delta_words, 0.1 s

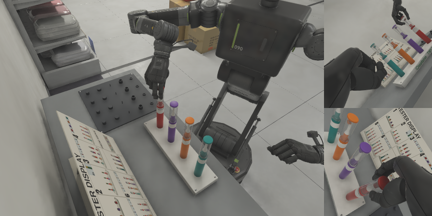R 4 525 591, -1 100 -3, -29 -3 -96, 22, tips 15 28 124, 24 65 125, 6 65 125, -10 43 56, -22 41 51. L 387 623 372, -79 61 -10, 62 77 -15, 0, tips 35 -65 102, 21 -42 64, 6 -40 64, -10 -38 59, -22 -37 55. Base. Camera 741, 1 72 70, 100 -2 0

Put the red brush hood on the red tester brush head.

R down 3 close 15t501517495i498491497m500491496r500500500l500500500 L right 0t500500499m500500500r500500500l500500500 B500500500
